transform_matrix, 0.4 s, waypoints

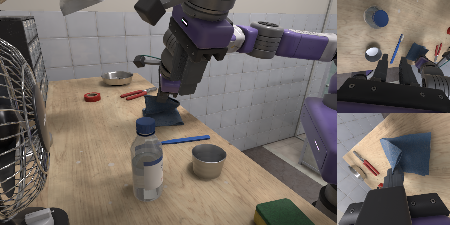R 593 98 953, 42 -45 -79, -33 74 -59, 3. L 452 339 1085, 30 -29 -91, 64 -64 42, 28. Camera 342 706 1192, 32 -86 -40, -94 -35 1
right matrix: -0.846 -0.335 0.416 0.593 -0.510 0.736 -0.446 0.098 -0.157 -0.589 -0.793 0.953; gripper: 0.003
left matrix: 0.704 0.644 0.301 0.452 0.710 -0.640 -0.292 0.339 0.005 0.419 -0.908 1.085; gripper: 0.028

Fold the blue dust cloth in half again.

right matrix: -0.845 -0.334 0.418 0.584 -0.511 0.735 -0.446 0.118 -0.159 -0.590 -0.791 0.923; gripper: 0.000
left matrix: 0.704 0.644 0.301 0.452 0.711 -0.640 -0.292 0.339 0.004 0.419 -0.908 1.085
